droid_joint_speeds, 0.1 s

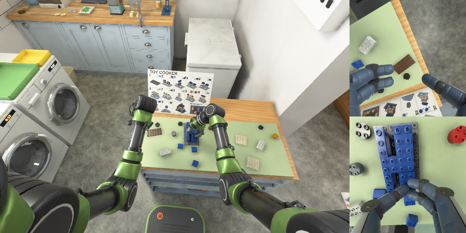R joints -9 17 76 40 -89 96, 562 -74 88, 0 0 -100, 7 -100 0, 0, tips 0 -7 143, 12 8 145, -12 6 145. L joints -7 9 103 -36 -94 -120, 543 227 185, 0 0 -100, 49 87 0, 44, tips 0 31 129, 12 -30 130, -12 -30 131. Torso joints 818. Base. Camera 106 7 932, 56 5 -83, 9 -100 0

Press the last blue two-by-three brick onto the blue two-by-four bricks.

[0.00, 0.00, 0.00, 0.00, 0.00, 0.00, 0.98, 0.000, 0.000, 0.000, 0.000, 0.000, 0.000, 0.000, 0.000, 0.000, 0.00, 0.00, 0.00, 0.00, 0.00, 0.00, 0.65, 0.000, 0.000, 0.000, 0.000, 0.000, 0.000, 0.000, 0.000, 0.000, 0.000, 0.000, 0.000, 0.00]
